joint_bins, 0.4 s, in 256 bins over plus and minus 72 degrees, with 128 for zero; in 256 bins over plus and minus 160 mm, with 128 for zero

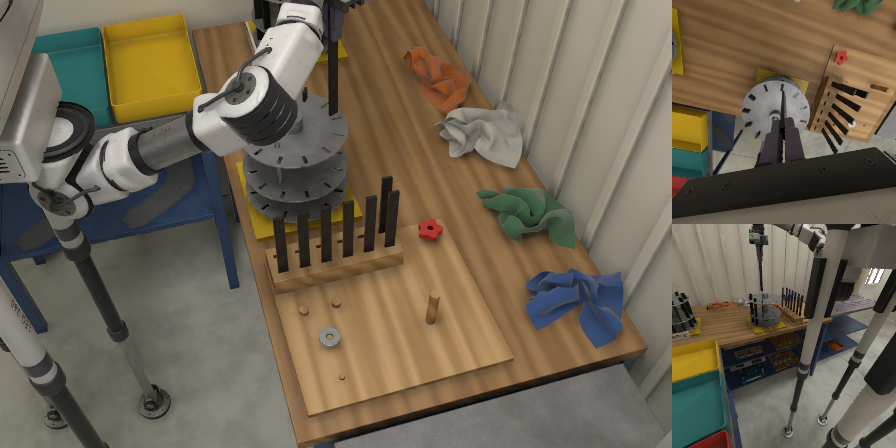R joints 14 116 -75 80 -65 108 35, 685 272 1233, 0 0 -100, 62 -78 0, 5. Torso joints 686. Base. Camera 616 -812 1987, 4 64 -77, 100 -7 0

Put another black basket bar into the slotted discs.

116 127 124 124 126 126 128 1 128 128 128 128
